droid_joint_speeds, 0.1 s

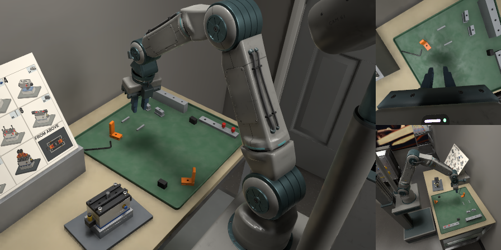R joints 13 25 0 104 -2 41 10, 574 -128 169, 16 -7 -98, -36 -93 0, 23. Torso joints 505. Base. Camera -101 662 922, 41 -67 -62, -81 -58 8

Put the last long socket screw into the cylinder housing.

[0.29, 0.42, -0.07, -0.68, 0.04, 0.16, -0.27, 0.79, 0.000, 0.000, 0.000, 0.00]
